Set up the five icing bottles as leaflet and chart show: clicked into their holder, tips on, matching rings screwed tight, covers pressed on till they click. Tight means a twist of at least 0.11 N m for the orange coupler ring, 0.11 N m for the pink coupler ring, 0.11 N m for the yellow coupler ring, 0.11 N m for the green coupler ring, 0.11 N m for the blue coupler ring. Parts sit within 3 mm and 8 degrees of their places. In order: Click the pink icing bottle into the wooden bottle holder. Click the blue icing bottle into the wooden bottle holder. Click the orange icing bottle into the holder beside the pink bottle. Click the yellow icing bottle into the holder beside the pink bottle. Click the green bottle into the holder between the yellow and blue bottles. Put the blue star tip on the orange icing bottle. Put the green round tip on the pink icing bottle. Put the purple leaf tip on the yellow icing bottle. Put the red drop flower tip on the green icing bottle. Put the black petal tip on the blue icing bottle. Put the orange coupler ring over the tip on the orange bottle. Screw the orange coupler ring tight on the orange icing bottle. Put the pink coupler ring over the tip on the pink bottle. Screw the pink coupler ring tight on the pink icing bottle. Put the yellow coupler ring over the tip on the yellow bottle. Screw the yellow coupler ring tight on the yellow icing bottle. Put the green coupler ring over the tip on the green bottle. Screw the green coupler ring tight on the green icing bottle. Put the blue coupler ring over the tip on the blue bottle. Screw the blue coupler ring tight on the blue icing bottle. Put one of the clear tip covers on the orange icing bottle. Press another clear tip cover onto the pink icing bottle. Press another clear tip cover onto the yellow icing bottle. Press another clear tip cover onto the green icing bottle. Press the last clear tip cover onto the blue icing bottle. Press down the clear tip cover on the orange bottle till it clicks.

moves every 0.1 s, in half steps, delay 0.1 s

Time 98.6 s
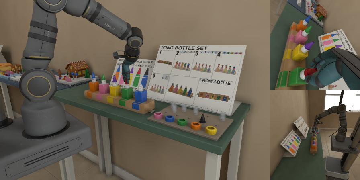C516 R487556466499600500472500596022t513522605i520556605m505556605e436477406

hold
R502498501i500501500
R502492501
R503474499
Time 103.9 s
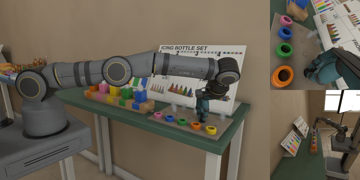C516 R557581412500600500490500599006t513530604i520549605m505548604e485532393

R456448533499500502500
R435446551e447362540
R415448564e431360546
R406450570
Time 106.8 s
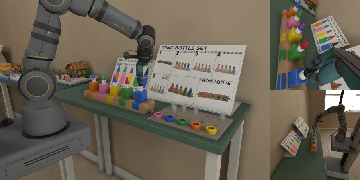C516 R502555453500600500490500599009t512528604i520550605m505549604e440478405

Rt500495500i500506500m500507501
Rt500489500i500511500m500515501
hold
Rm500507500
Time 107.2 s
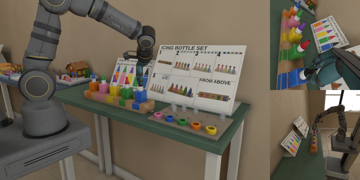C516 R502556453500600500490500599020t512523604i520556605m505556605e440478405

hold
Rm500499500
R502498501
R503488499
R504466498500502500500
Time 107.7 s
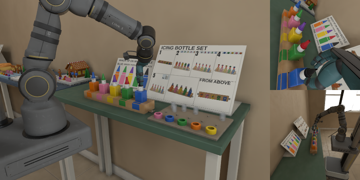C516 R502556453500600500490500599033t512517604i520562606m505562605e440478405

R512450486501504498500t500496500i500504500m500504500
R535450458501508498500t500494500i500505500m500505500
R561468430500510500500m500505500
R579498409500512500500
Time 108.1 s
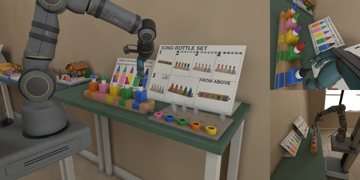C516 R504549451500600500492500600039t512514604i520565606m505565605e438477404

R584526405500512500500i500501500
R583548404500512500500
R581558407498512499500
R581562407498512499500
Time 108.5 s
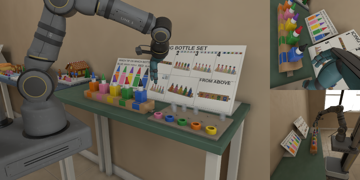C516 R517551436500600500499500600044t512511604i520567606m505568605e447480403

R579564409498514499500
R579564406500514500500
R578564408500514500500
R578562410501512498500
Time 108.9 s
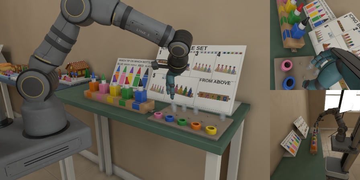C516 R531562420500600500507500600044t512511604i520567606m505568605e460488400

R573560414499512497500
R563552426499510497500
R549540444498508499500
R528522468
